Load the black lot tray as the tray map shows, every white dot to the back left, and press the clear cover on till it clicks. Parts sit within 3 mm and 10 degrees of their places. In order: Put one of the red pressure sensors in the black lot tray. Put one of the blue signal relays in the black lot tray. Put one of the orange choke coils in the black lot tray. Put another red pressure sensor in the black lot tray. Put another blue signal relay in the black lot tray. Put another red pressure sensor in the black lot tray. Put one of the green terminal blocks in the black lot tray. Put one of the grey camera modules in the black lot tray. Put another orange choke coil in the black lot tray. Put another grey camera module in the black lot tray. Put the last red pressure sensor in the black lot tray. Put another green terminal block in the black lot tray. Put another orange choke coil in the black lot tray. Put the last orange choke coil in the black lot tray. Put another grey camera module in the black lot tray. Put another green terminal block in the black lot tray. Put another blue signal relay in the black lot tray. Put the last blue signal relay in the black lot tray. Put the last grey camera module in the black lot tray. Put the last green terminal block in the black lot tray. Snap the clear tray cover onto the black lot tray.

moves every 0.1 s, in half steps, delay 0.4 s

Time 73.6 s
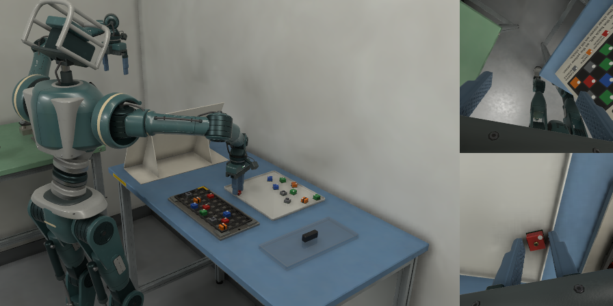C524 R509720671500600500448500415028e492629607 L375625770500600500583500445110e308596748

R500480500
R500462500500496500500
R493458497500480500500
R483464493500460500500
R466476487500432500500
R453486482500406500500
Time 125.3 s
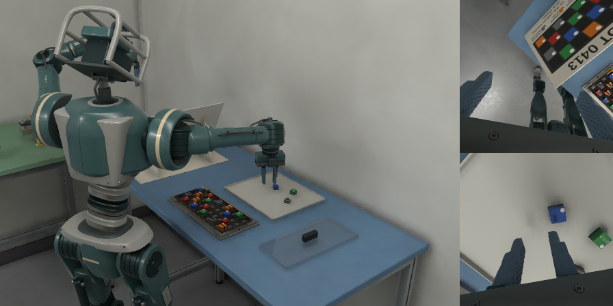C524 R544713679499600500599501516032e531635610 L394625721500600500592500462110e333596686

hold
R503520501
R503536501
R500534500
R500518500500500500484
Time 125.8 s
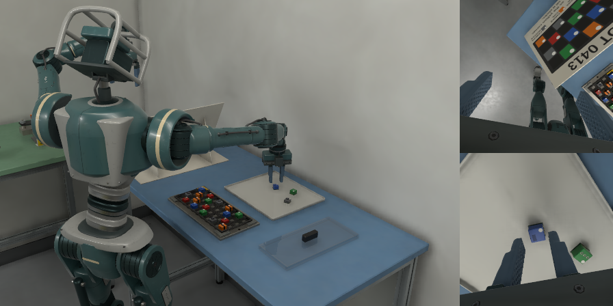C524 R548714682500600500599500514032e529637613 L394625720500600500592500462110e333596686

R502508499
R500502500
hold
R500498500
R500480500
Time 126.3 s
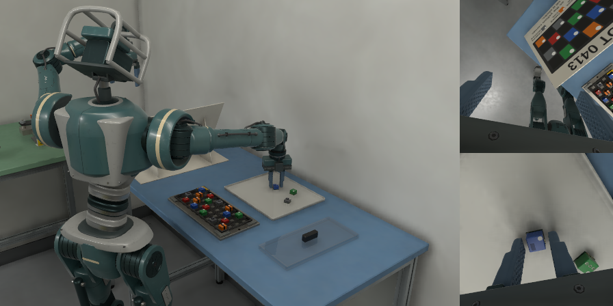C524 R548720682500600500599500514023e527640615 L394625721500600500592500462110e333596686

R497462499
R489458490500496500500
R475464478500490500500
R451476459500484500500
R427486441499480503500
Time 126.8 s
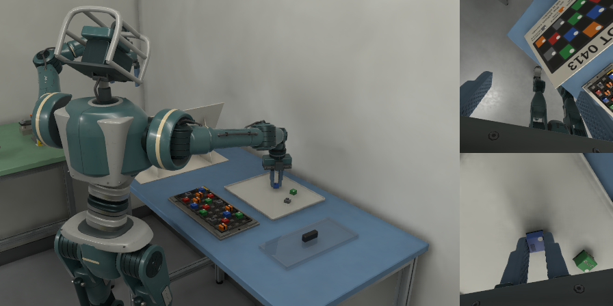C524 R548716682500600500599500514020e528638613 L394625721500600500592500462110e333596686

R407494426499478503500
R397498417499478503500
R392500413499478503500e517486442
R392502413499478503500
R391502411499478503500
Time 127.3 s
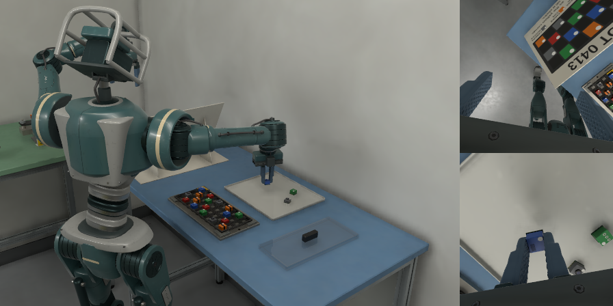C524 R533710670501600500596499528020e536632599 L394625720500600500592500462110e333596686

R392502413498478501500
R402504419498476501500
R416504431499478503500
R441504452499482503500
R463506471498488501500e501498506
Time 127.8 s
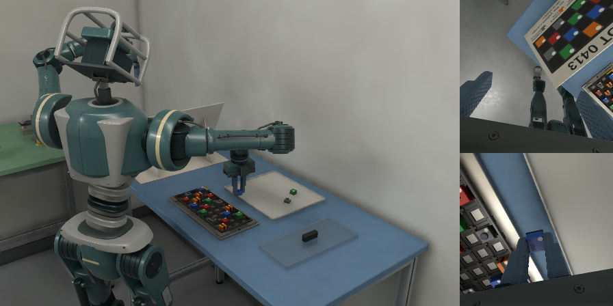C524 R505710647501600501588499547020e539630585 L394625720500600500592500462110e333596686

R483516486498494501500
R494522496
R500518500
hold
hold
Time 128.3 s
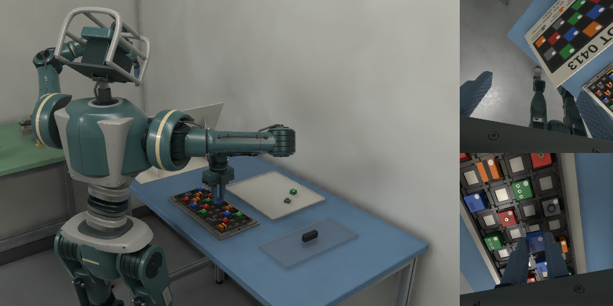C524 R490712636500600500580500559020e539632585 L394625720500600500592500462110e333596686

hold
R501508502
R502514504
R499516503500498500500
R498512501
R500506500
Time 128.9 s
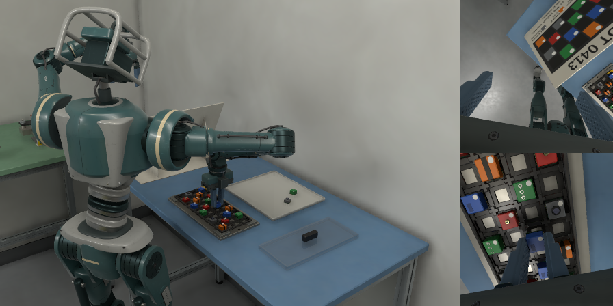C524 R490715636500600500580500559020e539633585 L394625720500600500592500462110e333596686

R500502500500500500515
R500502500500500500509
hold
hold
R500496500
